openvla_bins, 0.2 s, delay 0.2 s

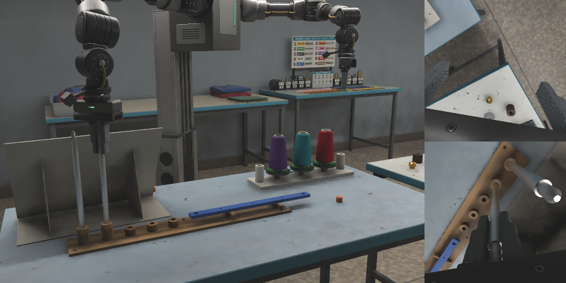R -277 17 1002, 1 98 22, -94 -6 32, 13. L 574 -244 1753, 2 97 22, 35 -21 91, 110. Camera 485, -2 -98 -22

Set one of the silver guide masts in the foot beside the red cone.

128 124 128 129 128 127 0 128 128 128 128 128 128 255
